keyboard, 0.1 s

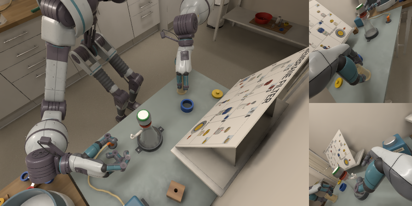R -162 549 228, 69 26 67, 70 -1 -72, 28, tips 24 24 133, 25 91 135, 8 54 92. L 72 613 568, 0 100 0, 1 0 100, 36, tips 22 -29 153, 30 -84 154, 5 -86 154. Camera 1525, -7 80 59, 100 9 0

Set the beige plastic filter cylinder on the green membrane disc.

L> r2 x15
